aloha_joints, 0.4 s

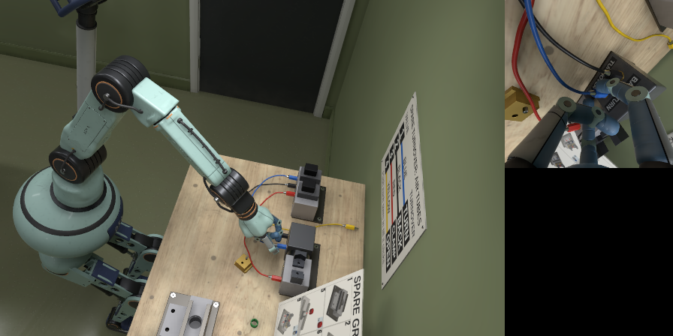R joints 18 12 107 30 20 -37, 547 -150 49, 54 -5 -84, 83 -8 55, 29, tips 0 28 102, 17 9 147, -17 9 146. Torso joints 177. Camera 453 -812 1137, 1 65 -76, 99 10 10
[0.319, 0.218, 1.873, 0.524, 0.341, -0.653, 0.20, 0.000, 0.028, 0.102, 0.017, 0.009, 0.147, -0.017, 0.009, 0.146, 0.177]

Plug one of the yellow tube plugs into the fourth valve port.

[0.290, 0.152, 1.894, 0.273, 0.345, -0.302, 0.20, 0.000, 0.028, 0.102, 0.018, 0.009, 0.146, -0.017, 0.010, 0.146, 0.177]
